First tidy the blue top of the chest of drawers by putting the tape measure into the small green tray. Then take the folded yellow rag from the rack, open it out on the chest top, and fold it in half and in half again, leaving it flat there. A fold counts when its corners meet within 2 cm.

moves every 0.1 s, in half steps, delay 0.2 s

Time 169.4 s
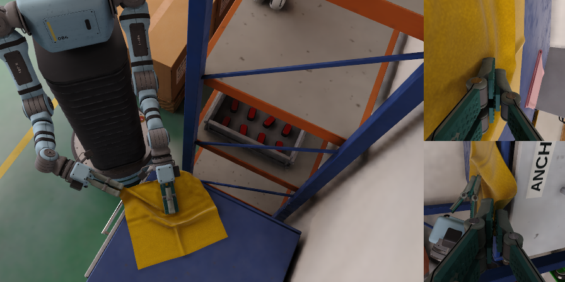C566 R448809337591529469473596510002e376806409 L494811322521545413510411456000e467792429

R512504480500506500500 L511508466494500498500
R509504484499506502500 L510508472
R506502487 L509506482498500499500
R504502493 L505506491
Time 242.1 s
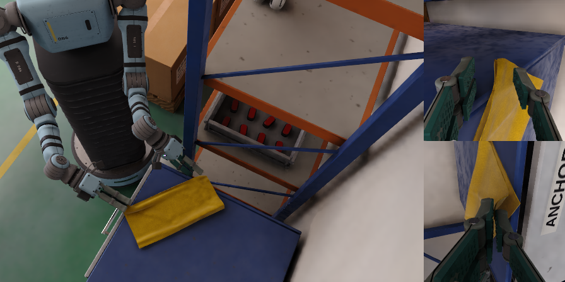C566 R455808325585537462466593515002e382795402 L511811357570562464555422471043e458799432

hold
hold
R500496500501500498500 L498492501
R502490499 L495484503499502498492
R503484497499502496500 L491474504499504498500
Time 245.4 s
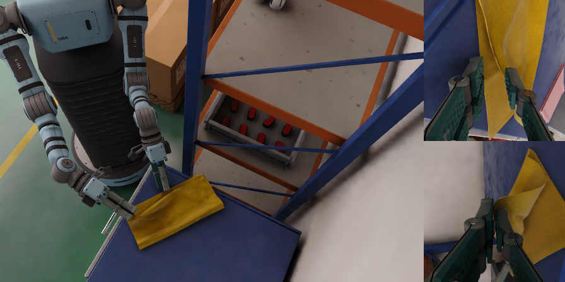C566 R462796316585524453479597511002e386784397 L487806342527567431527426439027e458798432

R500498500501494498500 L497500474504500499500
R500498500498494499500 L498500477
R498498499498494499500 L499500479502498501500
R498500501500496500500 L500502484
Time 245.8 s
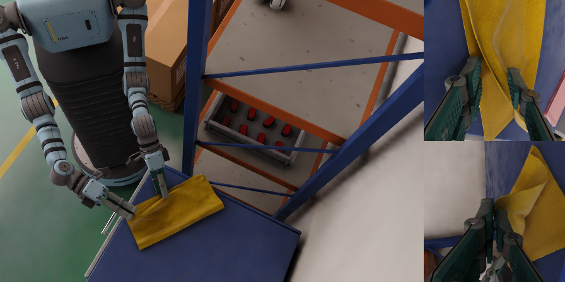C566 R462795316587523456479597510002e385780395 L486807336527569433526428436029e459792428

R499498502500496500500 L501502490
R500500500500496500500 L501506496
R500500500 L500508500
R500500500500498500500 L500508500
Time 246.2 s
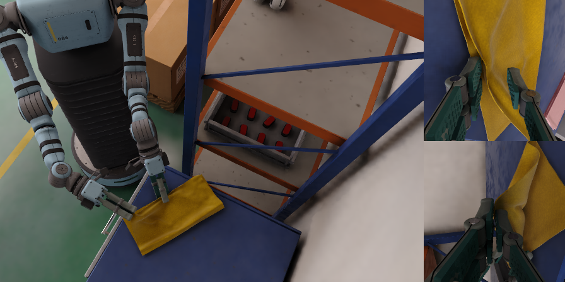C566 R461795316588523459479597509002e385777394 L486807334528570434527428436029e459790426

R502500501500496500500
R499500502500494500500 L499506502500502500500
R497500505500492500500 L497506503500506500500
R491502510502490499500 L495506509502508501500
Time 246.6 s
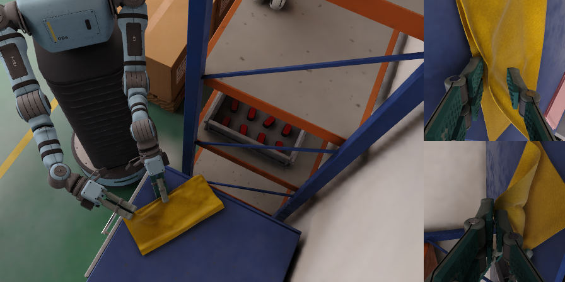C566 R461795316589523461479597508002e384774393 L486808334528569433526428436028e459791427

R490500514502488499500 L492504512502508501500
R489500518501486498500 L491502516500508500500
R488498520501486498500 L491502516500508500500
R489500518501490498500 L492502512500508500500
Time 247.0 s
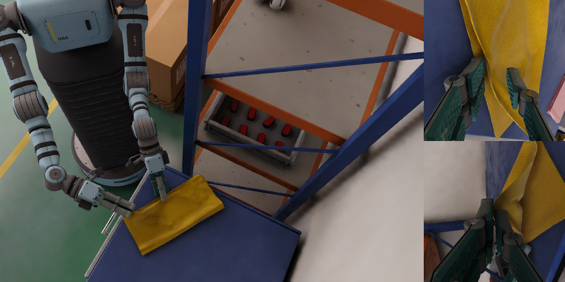C566 R460795319592523469479597508002e383774392 L485808336524569432523428435028e459794429

R492500512500492500500 L495504511502508501500
R498500508500496500500
L499502502
R501500502500502500500 L502500501499502502500
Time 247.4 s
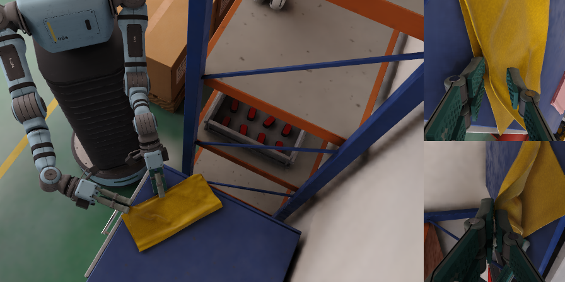C566 R458795321594522474479597507002e381777392 L484808338520569431519428433028e459796430

L502496501
L502494501
L500492500
hold
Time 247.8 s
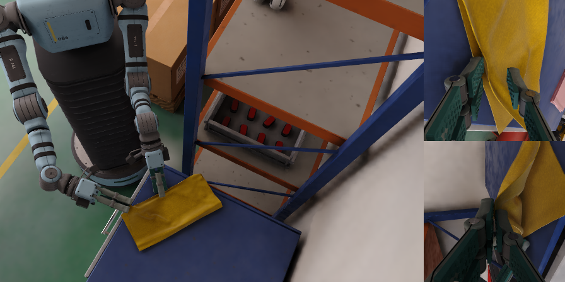C566 R458795322594523473479597507002e381779393 L484807338519569431519428433029e460796430

hold
hold
L503500497500498500500
R502498501 L504500493500496500500
R504496501 L505500489500492500500
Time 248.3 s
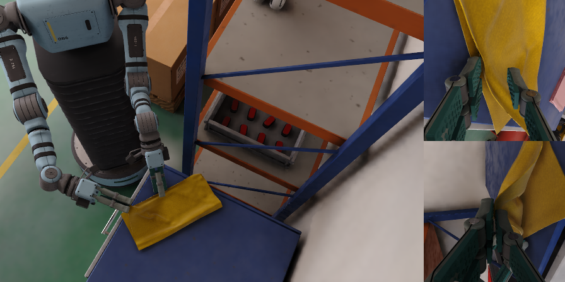C566 R458795322594522473479597507002e381779393 L484807338519569431519428433029e460795430

R504496501 L506500487500490500500
R503496503 L506500485501490498500
R503496503 L503500488501490498500
R505496503 L502500492500490500500
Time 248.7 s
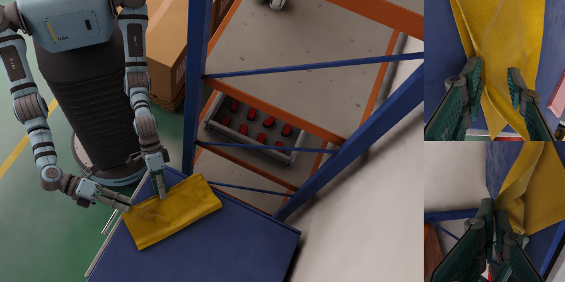C566 R459794322594523473479597507002e382779393 L485807336523570432523428434029e460792428

R506496502 L502502494500492500500
R506496502 L501504496
R504494501 L501506498500498500500
R504496501 L501508498
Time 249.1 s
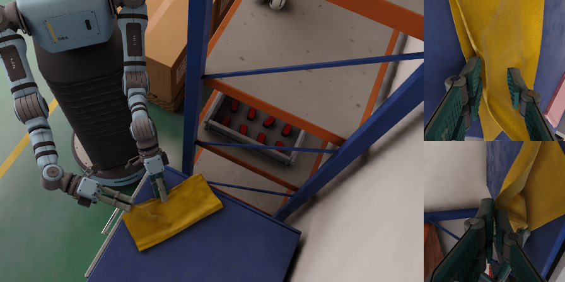C566 R460794322594522473479597507002e382779393 L486807334527570434527428435029e459790426

R502498501 L501508498
R502500499 L501508498
hold
hold
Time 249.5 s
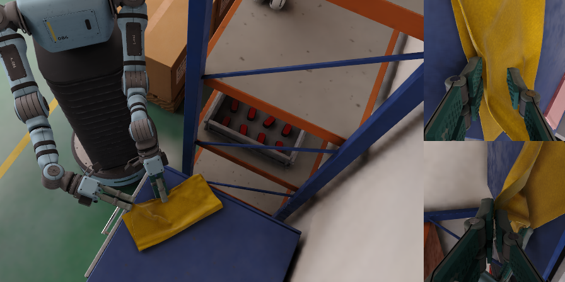C566 R460793323594522473479597507002e382779393 L486807334528570434527428436028e459790426

hold
hold
hold
hold
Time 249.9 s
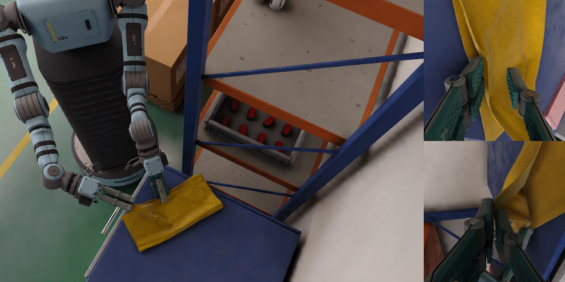C566 R460793323594522473479597507002e382778393 L486808334528570434527428436028e459790426

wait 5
L502506501
hold
L501506498
L501506498
hold
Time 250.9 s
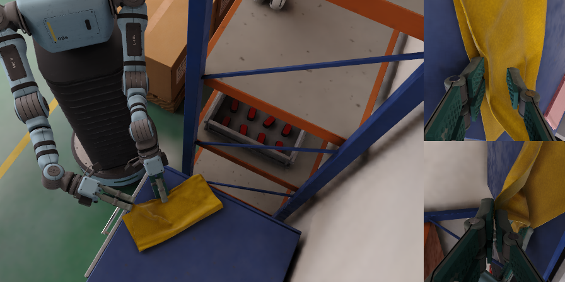C566 R460793322594522473479597507002e382778393 L486808334528570434527428436028e459790427

hold
hold
L502506501
L502506501500504500500
L501506502500506500500
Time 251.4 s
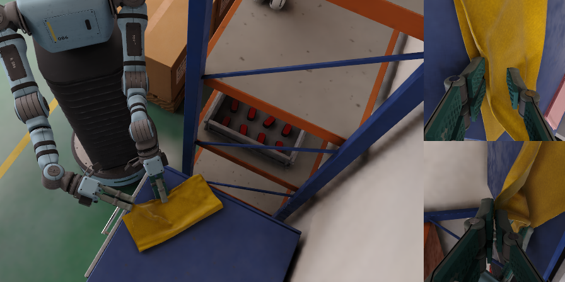C566 R460793323594522473479597507002e382778393 L486808334528570434527428436028e459790427

L501506504500508500500
L500506508500508500500
L499506510500508500500
L499506512502508501500
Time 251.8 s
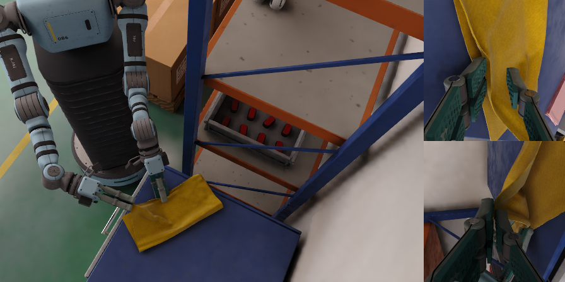C566 R460793322594522473479597507002e382778393 L486808335525569432524428435027e459792428

L498506514502508501500
L500504516502508501500
L500504516502508501500
L498506514502508501500
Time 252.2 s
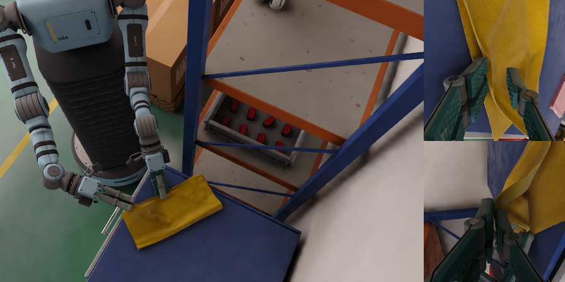C566 R460793322594522473479597507002e382778393 L485808338521569431520428434027e460795430

L497506510
L498506508
L499504504500502500500
hold
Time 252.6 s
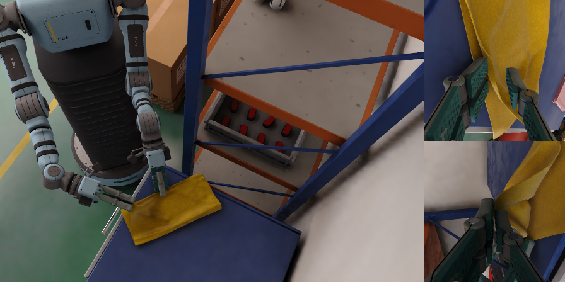C566 R460793322594522473479597507002e382778393 L485809340519569431518428433027e460797431

hold
R500498500 L502502501
R500496500501498498500 L502500501501498502500
R499494502 L500496500
R498490501500498500500 L500494500502498501500
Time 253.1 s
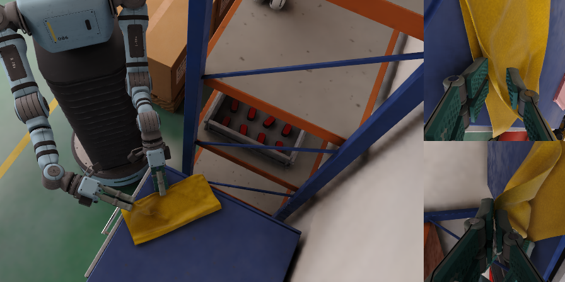C566 R460793322594522473479597507002e382778393 L485809340518569430517428433027e461798431

R498490501 L501494498500496500500
R498492501 L503496497500496500500
R498496501 L504500493500496500500
R498498501 L505500489498496499500
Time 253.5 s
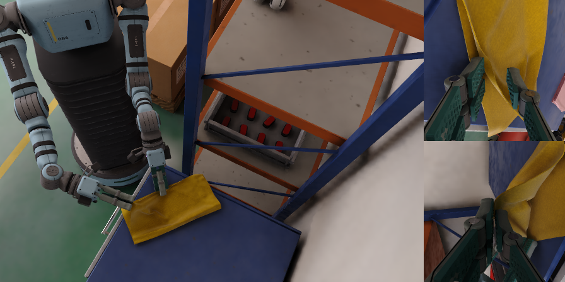C566 R460791323594522474479597507002e382778393 L485807340519570431520428433028e460796430

R498500501501502498500 L506502487498494499500
R498500499 L508502488498494499500
R498500499498504499500 L510504492498494499500
L511504499498492499500
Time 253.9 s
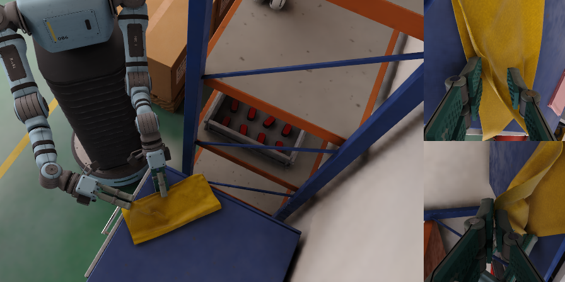C566 R459790323594522474479598507002e382780393 L486807338522569431521428434029e460795429

R498500499500504500500 L517504507499492498500
R498500499500504500500 L522504512497490497500
R498502499500506500500 L529504516496490499500
R498502499500506500500 L533502517496488499500
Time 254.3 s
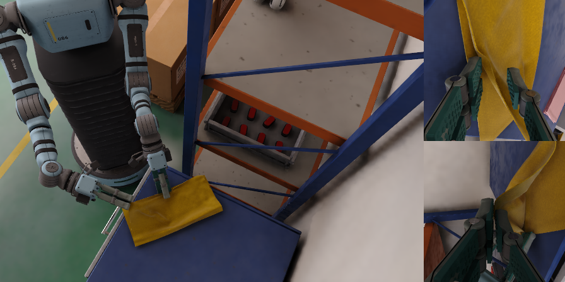C566 R459790323593522471479598507002e382783395 L489807338526568431524427437028e461795430

R498500499500504500500 L535502518497488497500
R498502499500504500500 L535502518497488497500
R496504499500504500500 L531502517499490498500
R496502499500506500500 L529502514498492499500
